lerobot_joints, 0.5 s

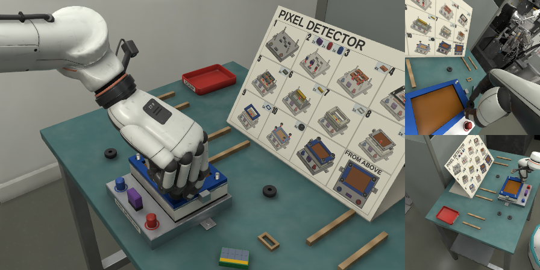R joints 1 -17 125 -61 77 64, 456 -123 96, -1 0 -100, 31 -95 0, 9, tips 22 46 177, 22 89 178, 9 63 89, -14 60 80, -31 59 72. Torso joints 355. Base. Camera 68 -517 611, 61 52 -59, 64 -77 -2
{"j1.pos": 0.6, "j2.pos": -16.9, "j3.pos": 124.5, "j4.pos": -60.5, "j5.pos": 77.1, "j6.pos": 64.0, "grip.pos": 7, "thumb_x.pos": 21.9, "thumb_y.pos": 45.6, "thumb_z.pos": 176.6, "index_x.pos": 22.2, "index_y.pos": 89.0, "index_z.pos": 177.5, "middle_x.pos": 9.5, "middle_y.pos": 62.9, "middle_z.pos": 89.1, "ring_x.pos": -14.4, "ring_y.pos": 59.8, "ring_z.pos": 80.0, "little_x.pos": -31.1, "little_y.pos": 59.0, "little_z.pos": 72.3, "t1.pos": 355.0, "forward.pos": 0.0, "left.pos": 0.0, "turn_left.pos": 0.0}

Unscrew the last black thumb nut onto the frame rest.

{"j1.pos": 12.0, "j2.pos": -26.2, "j3.pos": 131.7, "j4.pos": -35.8, "j5.pos": 49.9, "j6.pos": 25.0, "grip.pos": 0, "thumb_x.pos": 21.7, "thumb_y.pos": 54.8, "thumb_z.pos": 173.9, "index_x.pos": 23.5, "index_y.pos": 79.7, "index_z.pos": 175.0, "middle_x.pos": 9.4, "middle_y.pos": 63.0, "middle_z.pos": 89.0, "ring_x.pos": -14.3, "ring_y.pos": 61.6, "ring_z.pos": 79.1, "little_x.pos": -30.4, "little_y.pos": 58.9, "little_z.pos": 72.1, "t1.pos": 355.0, "forward.pos": 0.1, "left.pos": 0.0, "turn_left.pos": 0.0}
